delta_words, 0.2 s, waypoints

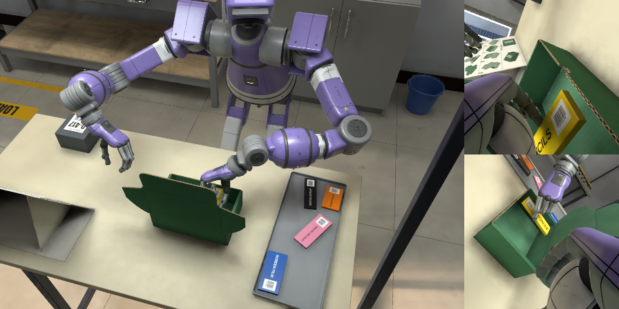R -357 926 812, -11 94 -34, 95 0 -30, 43, tips 15 18 124, 21 75 125, 4 76 125, -12 76 122. L -82 1030 741, -18 85 -50, 95 2 -31, 26, tips 13 -18 124, 16 -73 126, 6 -45 62, -11 -43 55. Base. Camera 1916, -1 74 67, 100 2 0

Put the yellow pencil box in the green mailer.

R right 0 open 1t500501500i500500500m500500501r500500500 L down 30 close 15t501489498i501510498m500501501r500500500 B500500500
